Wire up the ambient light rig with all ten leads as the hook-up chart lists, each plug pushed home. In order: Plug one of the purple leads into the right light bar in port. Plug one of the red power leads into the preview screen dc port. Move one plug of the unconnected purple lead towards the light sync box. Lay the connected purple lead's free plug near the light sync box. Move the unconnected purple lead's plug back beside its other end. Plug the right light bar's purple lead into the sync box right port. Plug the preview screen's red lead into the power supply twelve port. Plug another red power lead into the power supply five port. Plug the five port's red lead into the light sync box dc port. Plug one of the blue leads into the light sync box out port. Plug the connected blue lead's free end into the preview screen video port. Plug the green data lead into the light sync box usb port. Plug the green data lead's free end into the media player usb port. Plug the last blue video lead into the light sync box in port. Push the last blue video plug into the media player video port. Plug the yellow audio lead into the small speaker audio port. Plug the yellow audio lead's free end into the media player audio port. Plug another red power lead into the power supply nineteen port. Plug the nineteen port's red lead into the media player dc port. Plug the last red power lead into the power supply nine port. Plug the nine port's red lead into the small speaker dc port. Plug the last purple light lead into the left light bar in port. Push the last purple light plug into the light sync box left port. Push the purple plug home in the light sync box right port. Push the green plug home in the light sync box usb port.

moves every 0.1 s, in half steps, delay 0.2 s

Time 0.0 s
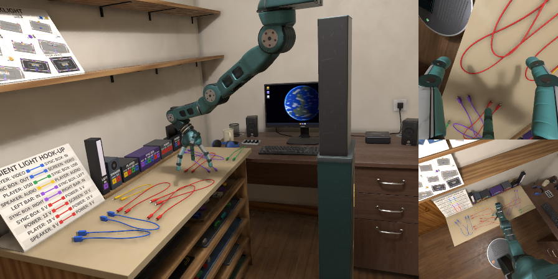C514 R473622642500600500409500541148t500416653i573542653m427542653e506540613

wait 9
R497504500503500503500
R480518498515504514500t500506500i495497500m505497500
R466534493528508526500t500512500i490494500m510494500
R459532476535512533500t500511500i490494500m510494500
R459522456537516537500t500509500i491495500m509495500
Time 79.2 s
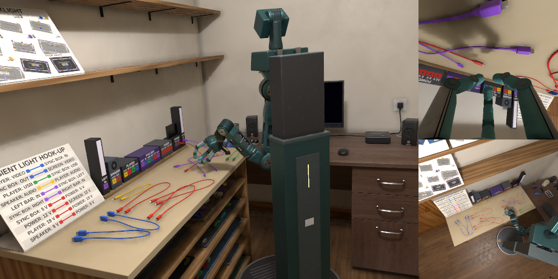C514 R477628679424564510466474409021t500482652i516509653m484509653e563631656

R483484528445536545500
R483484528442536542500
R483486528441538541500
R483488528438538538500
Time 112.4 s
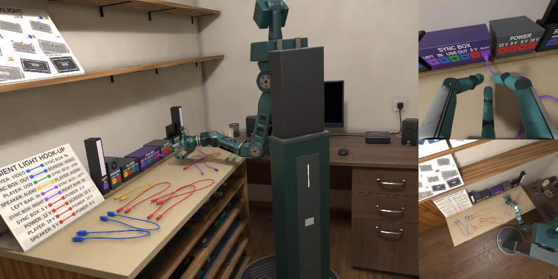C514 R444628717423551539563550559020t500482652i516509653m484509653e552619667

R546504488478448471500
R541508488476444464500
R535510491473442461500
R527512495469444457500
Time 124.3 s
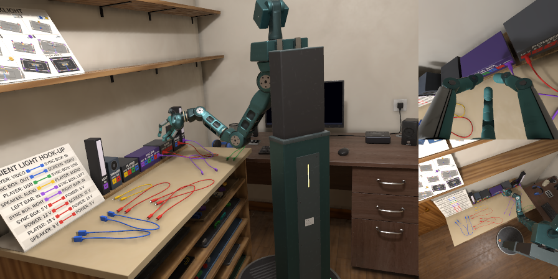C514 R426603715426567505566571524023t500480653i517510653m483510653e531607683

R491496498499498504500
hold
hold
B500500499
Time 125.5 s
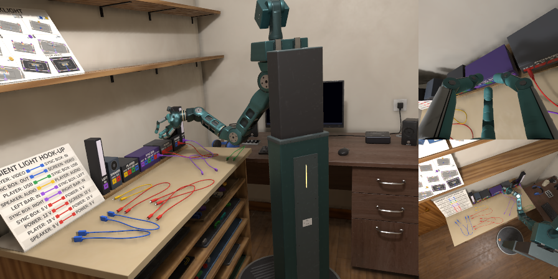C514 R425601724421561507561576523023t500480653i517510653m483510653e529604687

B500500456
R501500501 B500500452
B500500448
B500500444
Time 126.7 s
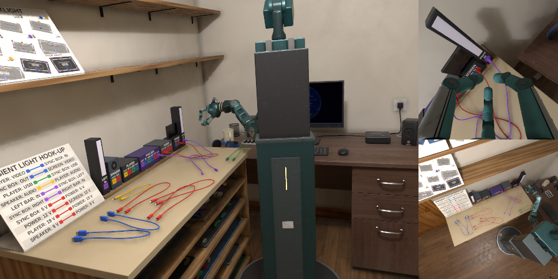C514 R487601788435561544565576490023t500480653i517510653m483510653e558604704

B500500418
B500500417
B500500415
B500500414
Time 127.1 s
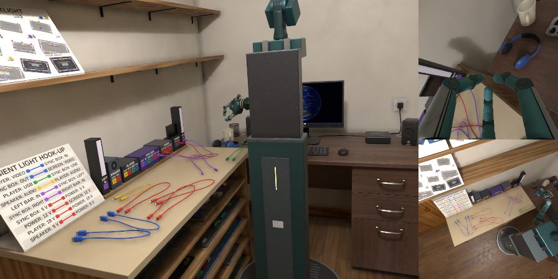C514 R526601806447562559560576475023t500480653i517510653m483510653e575604707

B500500413
B500500413
B500500412
B500500412
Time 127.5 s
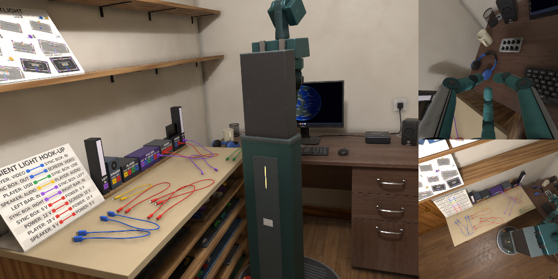C514 R571601813464561570552576460023t500480653i517510653m483510653e593604705

B500500414
B500500415
B500500415
B500500416
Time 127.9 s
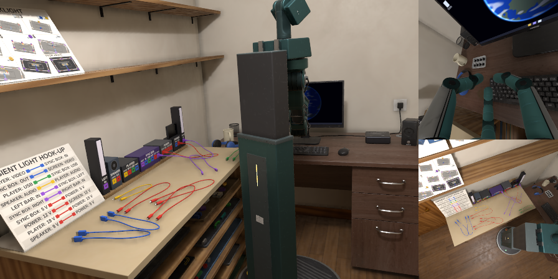C514 R616601809484561577540576448023t500480653i517510653m483510653e610604699

B500500419
B500500421
B500500423
B500500425
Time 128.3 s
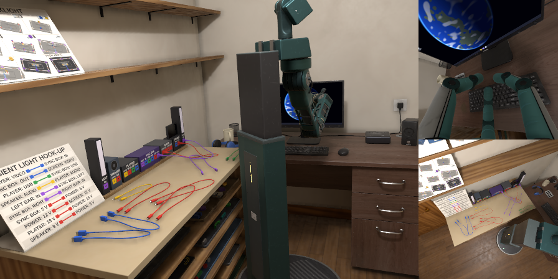C514 R658601794503561579526576440023t500480653i517510653m483510653e624604689

B500500428
B500500432
B500500435
B500500438
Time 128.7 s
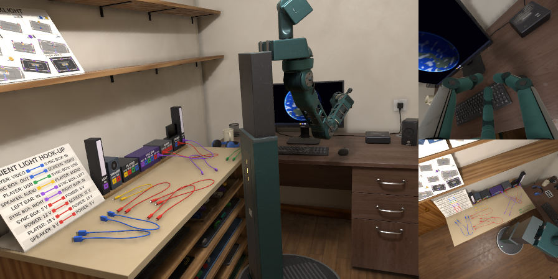C514 R690601772521561576512576436023t500480653i517510653m483510653e634604677

B500500442
R499500501 B500500446
B500500450
B500500455
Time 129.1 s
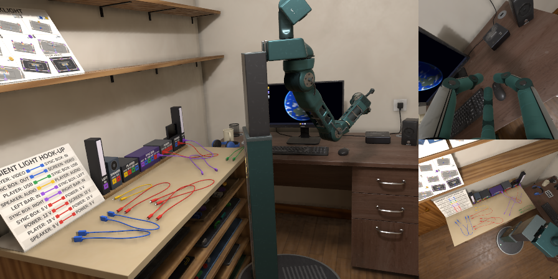C514 R713601749534561571500576435023t500480653i517510653m483510653e640604666

B500500459
B500500464
B500500468
R499500501 B500500473
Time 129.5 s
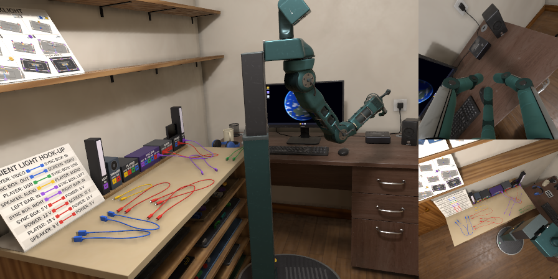C514 R726601730544561566491576435023t500480653i517510653m483510653e643604657

B500500477
B500500483
R499500501 B500500488
B500500493
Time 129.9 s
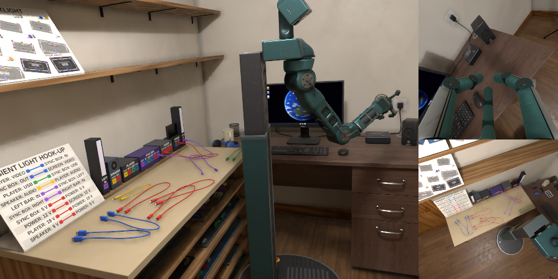C514 R733601718549561562486576436023t500480653i517510653m483510653e645604651

hold
B501500500
B502500500
B502500501
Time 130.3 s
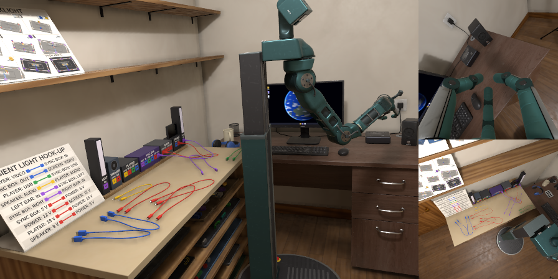C514 R734601716550561561485576436023t500480653i517510653m483510653e645604649

B501500503
B500500506
B500500510
B500500515
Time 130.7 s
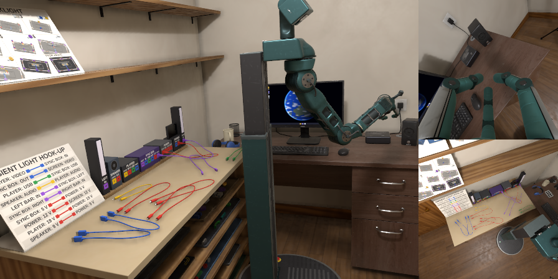C514 R735601716549561561485576436023t500480653i517510653m483510653e646604649

B500500519
B500500522
R499500501 B500500525
R499500501 B500500530
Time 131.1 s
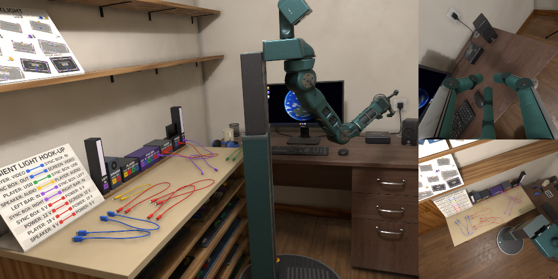C514 R731601723547561564488576436023t500480653i517510653m483510653e645604652

B500500534
B500500537
B500500540
B500500544
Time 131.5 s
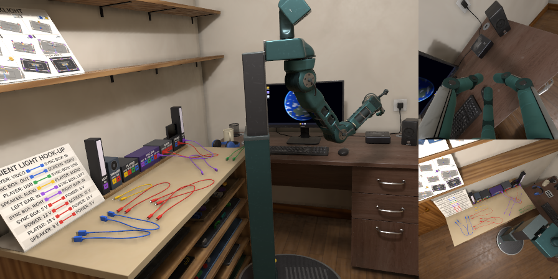C514 R722601738540561568494576435023t500480653i517510653m483510653e643604658

R499500501 B500500548
B500500550
B500500553
B500500557
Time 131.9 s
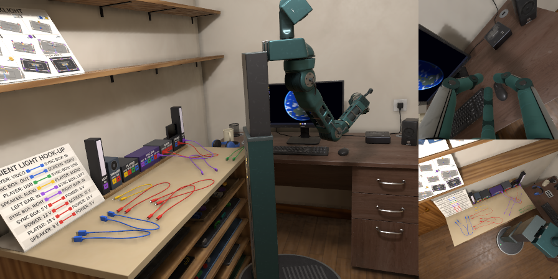C514 R707601756531561573503576435023t500480653i517510653m483510653e640604667

B500500560
B500500563
B500500566
B500500568
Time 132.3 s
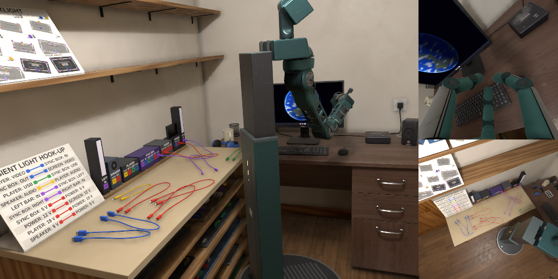C514 R684601777518561577514576436023t500480653i517510653m483510653e634604677

B500500571
B500500573
B500500575
B500500577
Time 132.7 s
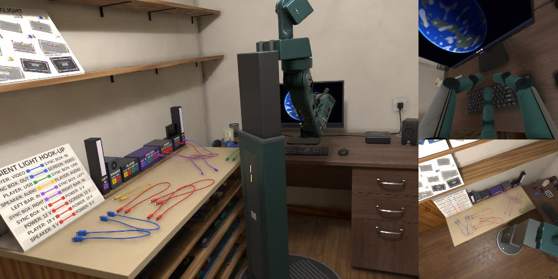C514 R653601796501562579527576441023t500480653i517510653m483510653e625604687

B500500580
R497498500500498500500 B500500581
B500500582
R500500500 B500500583
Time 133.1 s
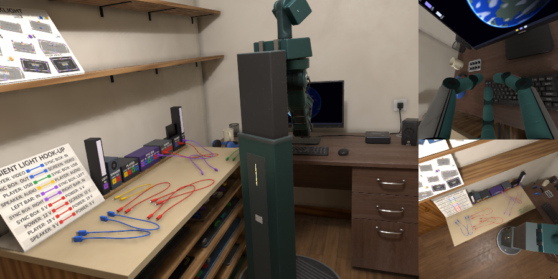C514 R614601809483562577540576449023t500480653i517510653m483510653e613604697

B500500585
B500500587
B500500587
B500500588
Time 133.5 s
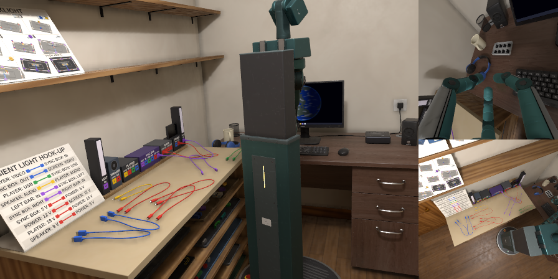C514 R569601813463562570552576461023t500480653i517510653m483510653e597604704

B500500588
B500500588
B500500589
B500500589
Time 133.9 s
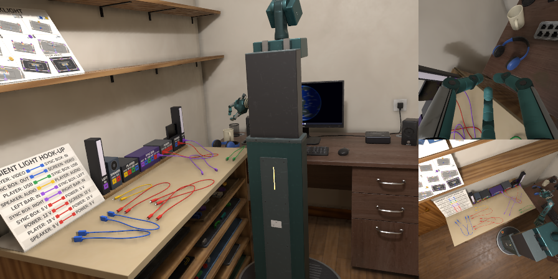C514 R524601805446562558561576476023t500480653i517510653m483510653e579604707

B500500588
B500500588
B500500587
B500500587
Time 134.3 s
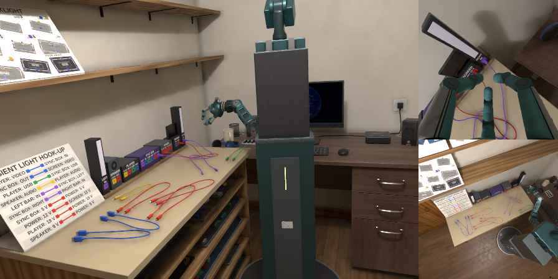C514 R482601784433562542565576493023t500480653i517510653m483510653e561604705

B500500586
B500500585
B500500583
B500500581
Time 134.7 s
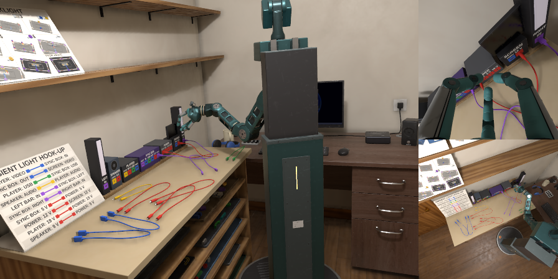C514 R447601754425562523565576510023t500480653i517510653m483510653e544604698

B500500579
B500500577
B500500575
B500500574
